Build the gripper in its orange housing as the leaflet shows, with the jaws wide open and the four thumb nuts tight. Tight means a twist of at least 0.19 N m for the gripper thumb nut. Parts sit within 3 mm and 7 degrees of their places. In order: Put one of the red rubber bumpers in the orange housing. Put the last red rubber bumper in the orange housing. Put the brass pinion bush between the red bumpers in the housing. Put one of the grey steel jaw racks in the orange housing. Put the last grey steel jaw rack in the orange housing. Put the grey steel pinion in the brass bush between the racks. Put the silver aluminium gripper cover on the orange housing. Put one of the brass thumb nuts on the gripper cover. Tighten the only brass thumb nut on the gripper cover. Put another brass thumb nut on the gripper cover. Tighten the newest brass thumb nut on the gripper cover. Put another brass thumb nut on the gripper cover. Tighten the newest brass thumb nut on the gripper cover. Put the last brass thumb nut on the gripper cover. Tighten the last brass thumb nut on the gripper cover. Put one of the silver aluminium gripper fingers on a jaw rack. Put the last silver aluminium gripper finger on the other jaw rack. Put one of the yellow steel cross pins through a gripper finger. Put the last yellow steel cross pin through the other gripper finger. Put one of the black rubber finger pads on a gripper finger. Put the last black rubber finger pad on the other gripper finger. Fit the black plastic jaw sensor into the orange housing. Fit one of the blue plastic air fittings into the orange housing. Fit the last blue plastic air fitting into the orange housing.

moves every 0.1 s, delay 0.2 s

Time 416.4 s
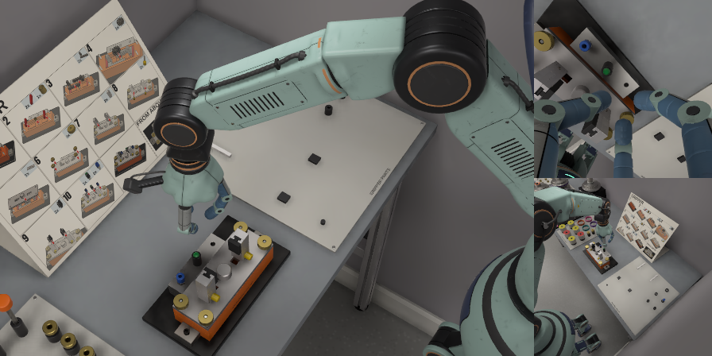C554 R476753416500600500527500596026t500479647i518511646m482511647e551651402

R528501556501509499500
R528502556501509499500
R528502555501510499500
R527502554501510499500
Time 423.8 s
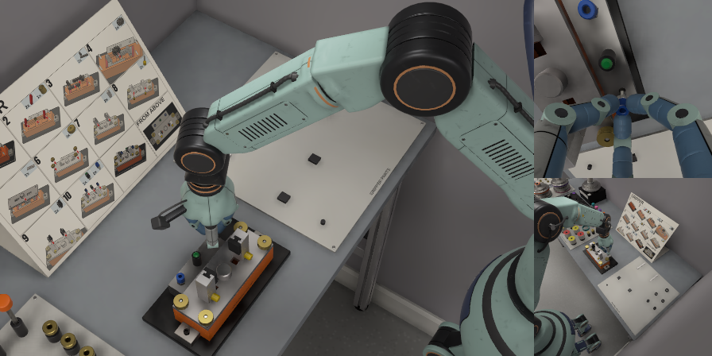C554 R479769416500600503487497599009t500487646i511506646m489506647e548654404

R500500500
R500502500499499500500
R499503500498498499500
R499503501
R500504501499499499500
R500504500
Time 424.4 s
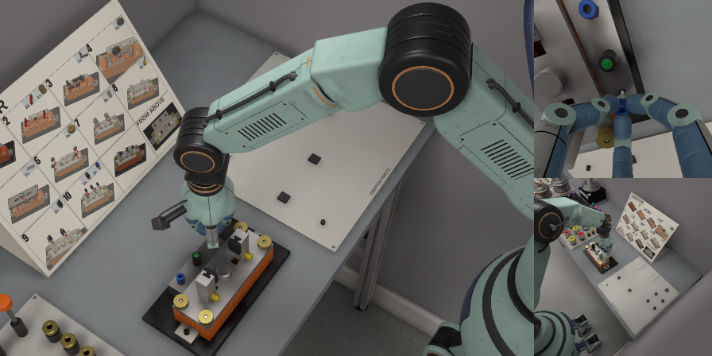C554 R479770416500600501486499599009t500487646i511506646m489506647e547655404

R500505500
R500505500
R500505500
R500505500
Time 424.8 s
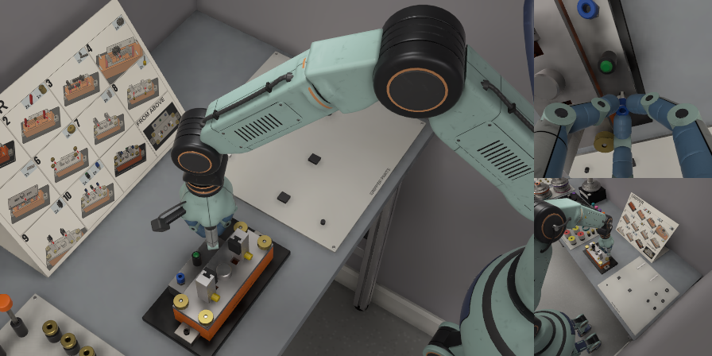C554 R479772416501600500485500599009t500487646i511506646m489506647e546656405

R500504500
hold
hold
hold
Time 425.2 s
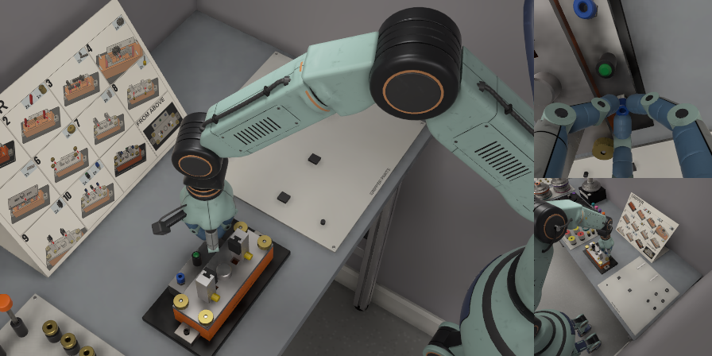C554 R479774416501600500485500599009t500487646i511506646m489506647e545657405

R500500500t500504499i497498499m504498498
Rt500501500i499500500m501500500
Rt500498500i502501500m498501500
Rt500496500i503502500m497501500
Rt500497499
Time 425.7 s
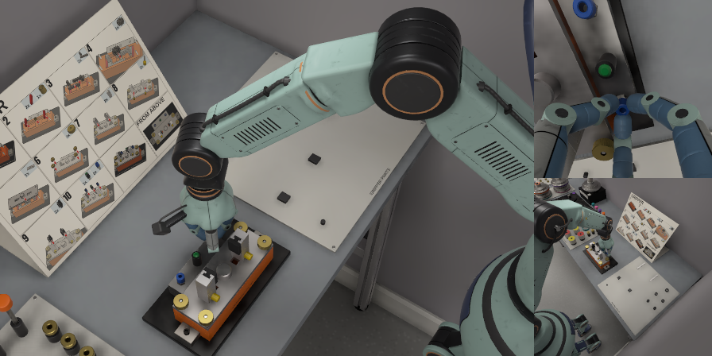C554 R479774416501600500485500599011t500487647i512507647m488507647e545657405

Rm498501500
hold
Rm499501500
R500497500
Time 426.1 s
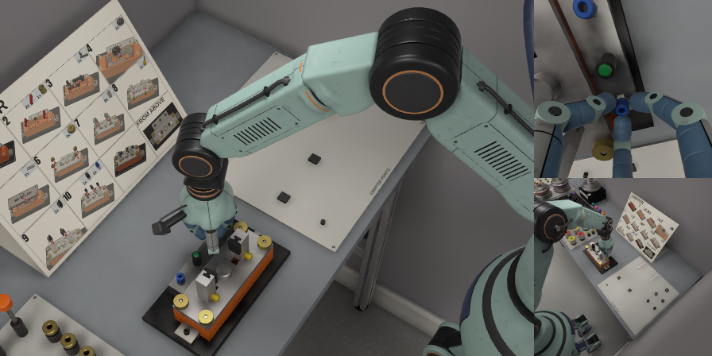C554 R479774416501600500485500599017t500483646i514508647m486508647e545657405

R501492500500500501500
R501491500
hold
R500499500
hold
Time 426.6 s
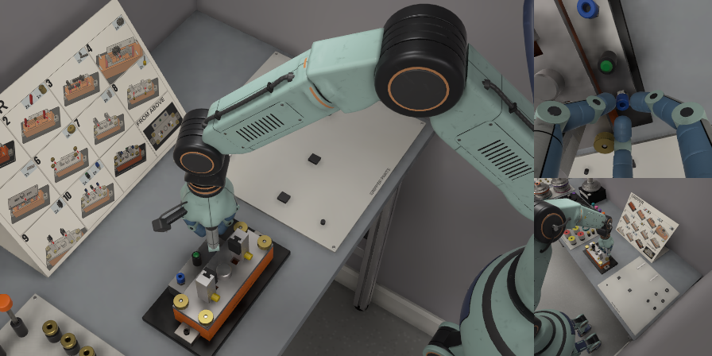C554 R479771416500600500485500599018t500483646i515508647m485508647e547655405

hold
Rt500504501i495497500m505497500
hold
Rt500504500i495497499m505497499
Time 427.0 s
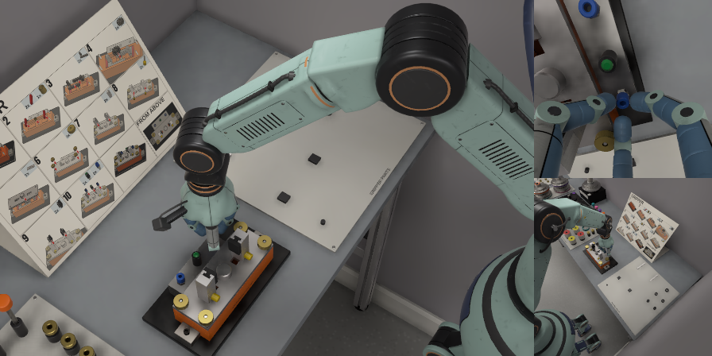C554 R479771416500600500485500599016t500484646i514508647m486508647e547655405

Rt500506500i494497500m505497500
Rm505498500
Rt500505500i495498500m505498500
R500502500t500502499i498499499m502499499
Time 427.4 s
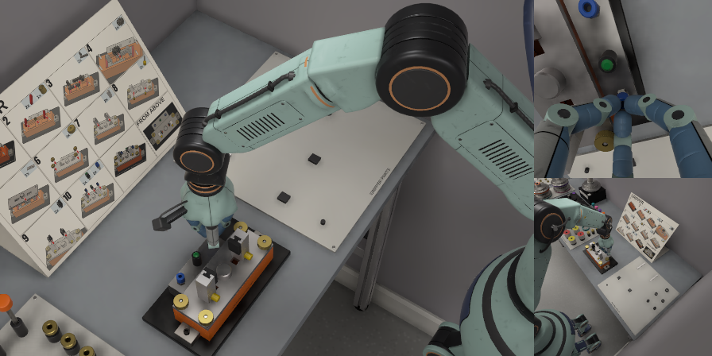C554 R479771416500600500485500599002t500491647i507504647m492504647e547655405

R500505500t500506497i492495496m507496496
R500507500t500505498i493496497m506496497
R500508500t500507497i491495495m509495495
R500510499t500512494i484491490m516492490
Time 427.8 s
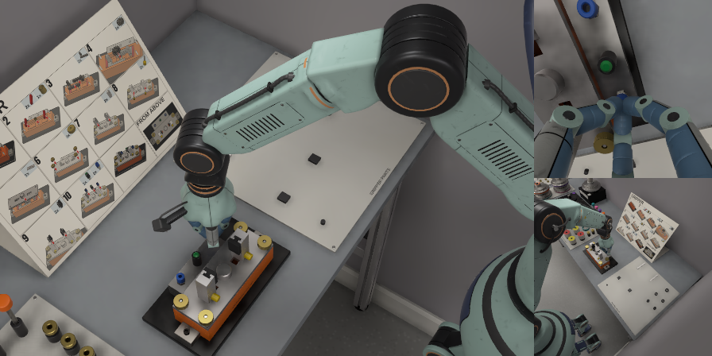C554 R479772417500600500485500599000t500492647i506503647m493504647e547655405

Rt500516490i479488485m521489485
R501511500t500516491
hold
R500511499
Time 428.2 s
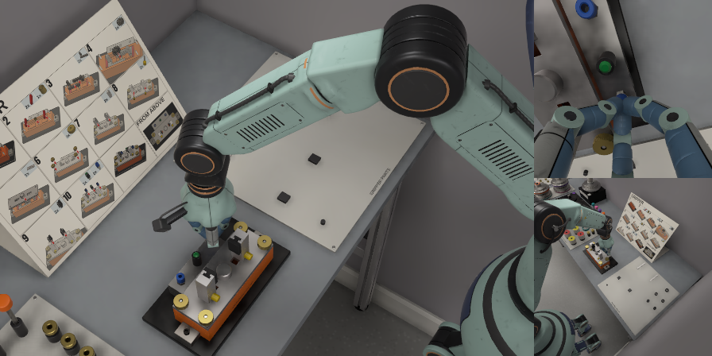C554 R479772417499600500485500599000t500493646i506503647m493503647e546656405

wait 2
R499498500t500511493i484491488m517491488
R500492499t500493499i502501497m499501497
R502476500t500478500i522513500m479513500
R506461504t500467501i530517501m471517501
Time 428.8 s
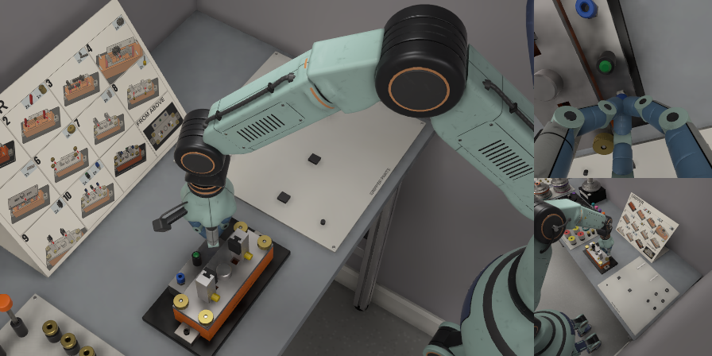C554 R479771417500600500485500599000t500493646i505503646m494503646e547655405

R513452513t500473501
R522452522m486508500
R532463530
R538475537
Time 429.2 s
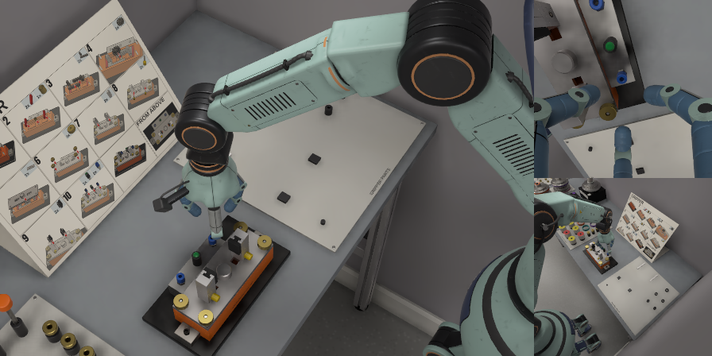C554 R483754420500600500485500599060t500461647i533519647m468519647e558645405

R539485539
R536492536
R527497526
R518498517
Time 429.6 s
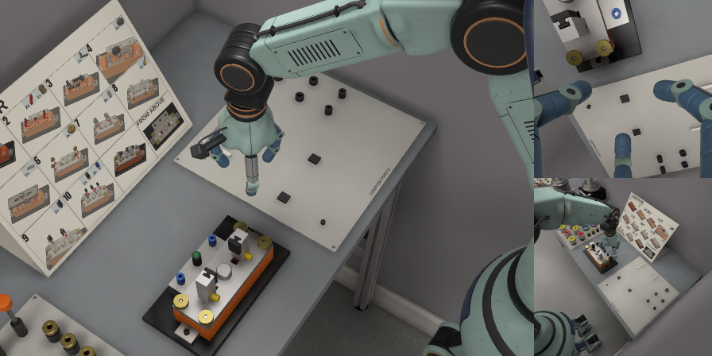C554 R499744436499600500485500599067t500458647i536520647m464521647e571638408

R509499509
R502500503
hold
hold
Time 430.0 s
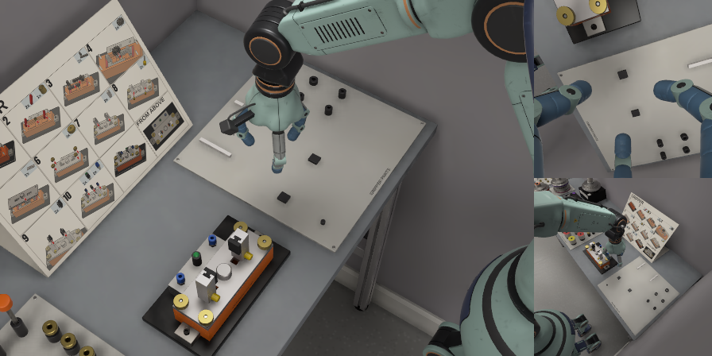C554 R505743442500600500485500599067t500458647i536520647m464521647e573637409

hold
hold
hold
hold
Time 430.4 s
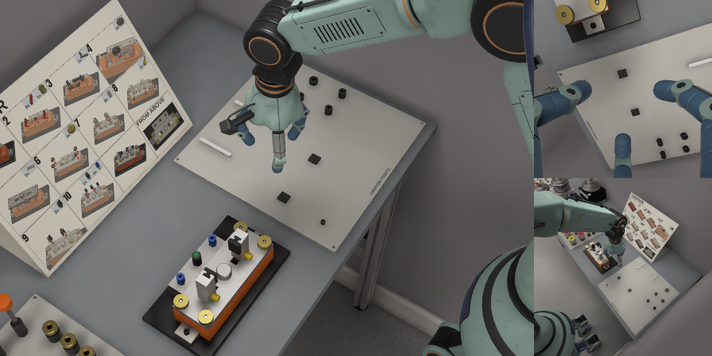C554 R505743442500600500485500599067t500458647i536520647m464521647e573637409

hold
hold
hold
hold
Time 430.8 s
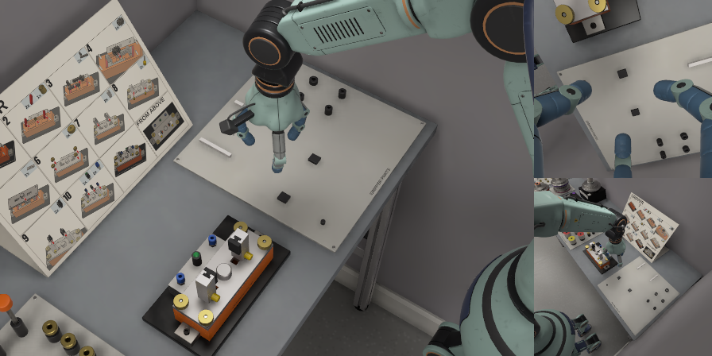C554 R505743442500600500485500599067t500458647i536520647m464521647e573637409

hold
hold
hold
hold
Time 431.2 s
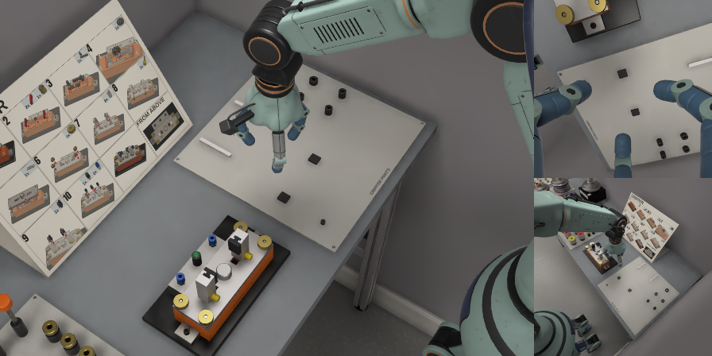C554 R505743442500600500485500599067t500458647i536520647m464521647e573637409

done
